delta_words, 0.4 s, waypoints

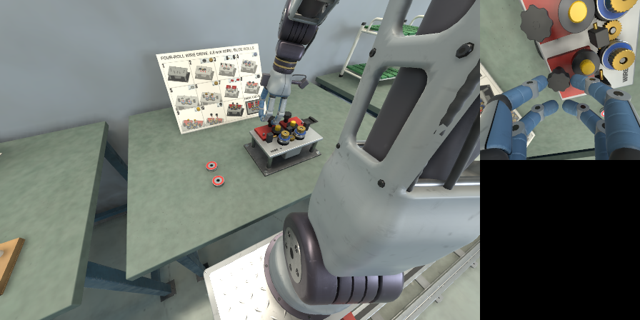R 94 310 480, -16 99 -2, 14 1 -99, 29, tips 18 -23 147, 18 21 146, -18 10 142, -18 -10 142. Base. Head -24 48. Camera 443, 0 74 67, 100 0 0

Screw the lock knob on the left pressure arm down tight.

R right 6 up 7 near 10 ccw 42 open 8t500496500i500505500m500515504r500486504 B500500500 E499500
